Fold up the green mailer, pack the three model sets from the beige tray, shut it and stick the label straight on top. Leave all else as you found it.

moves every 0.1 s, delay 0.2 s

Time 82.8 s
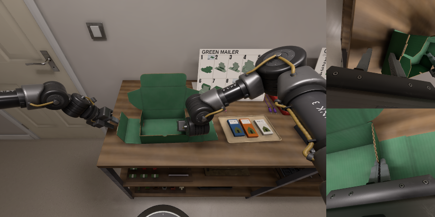C549 R527651353497582557600500505003e576554329 L441647350546587518588453505043e367558302 E500549

L514488503509495493500
R497504501 L517487503509496488500
L512491502506497491500
hold
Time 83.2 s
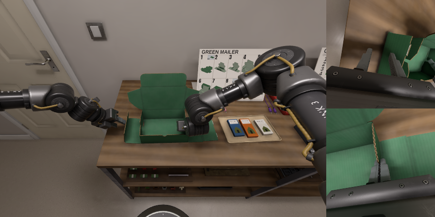C549 R527651353497582557600500505003e576554329 L446645351540586532590456506043e368559303 E500549

hold
hold
hold
L493510502496504505500
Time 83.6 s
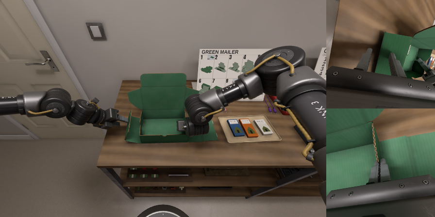C549 R527651353497582557600500505003e575554329 L449642351546581537586449505043e366561301 E500549

L485519503492507511500
L482522503490507516500
L484521502490505518500
L491519501491503515500
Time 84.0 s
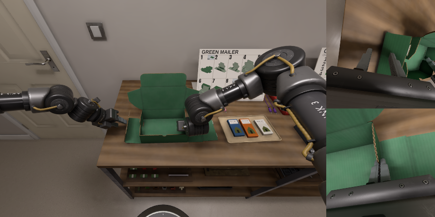C549 R527651353497582557600500505003e576554329 L445647352540587529591458503043e368560303 E500549

L497515501493501510500
L501503501498500503500
L503491501504499497500
L507484502508498491500e482498486
